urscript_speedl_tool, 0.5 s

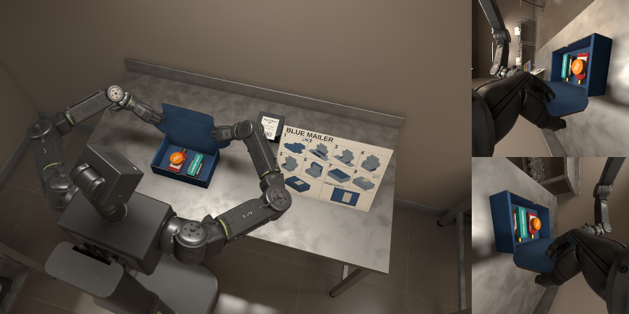R -56 1252 816, -11 82 56, -98 1 -20, 39, tips 12 5 104, 18 57 105, 4 56 105, -10 67 102, -23 75 92. L -339 1252 908, 42 82 39, -68 0 73, 41, tips 12 -3 105, 17 -57 105, 3 -57 105, -10 -67 102, -23 -73 92. Base. Camera 1444, 0 87 50, 100 0 0

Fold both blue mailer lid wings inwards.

speedl(in_tool([0.024, 0.021, -0.017, 0.23, -0.01, 0.32]), a=5) # right
rq_move(157) # right
set_thumb([0.000, 0.000, 0.000]) # right
set_index([0.000, -0.016, 0.000]) # right
set_middle([0.000, -0.004, -0.001]) # right
set_ring([0.000, 0.000, 0.000]) # right
set_little([0.000, 0.000, 0.000]) # right
speedl(in_tool([0.023, -0.023, -0.018, -0.23, 0.00, -0.32]), a=5) # left
rq_move(157) # left
set_thumb([0.000, 0.000, 0.000]) # left
set_index([0.000, 0.018, 0.000]) # left
set_middle([0.000, 0.017, 0.000]) # left
set_ring([0.000, -0.001, 0.002]) # left
set_little([0.000, 0.000, 0.000]) # left
set_base([0.000, 0.000, 0.000])
